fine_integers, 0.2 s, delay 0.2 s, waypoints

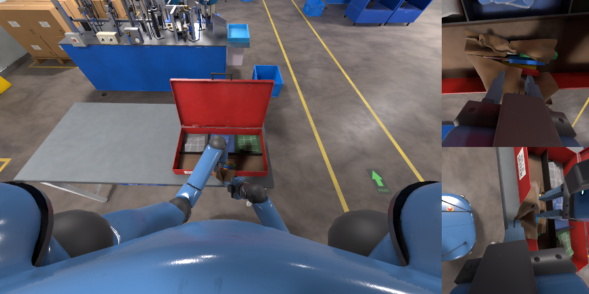R 343 -33 921, 44 47 -76, 86 3 52, 2. L 468 13 886, 0 0 -100, -27 -96 0, 46. Base. Head 0 58. Camera 99 0 1671, 53 0 -85, 0 -100 0
34275,-3312,92051,18759,22317,10649,154,46845,1315,88592,-31121,4287,21,4579,0,0,0,-11,10128

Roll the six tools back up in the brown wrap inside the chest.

34371,-3371,92025,18777,22321,10646,0,46845,1315,88192,-31123,4296,21,4579,-26,0,0,123,10120
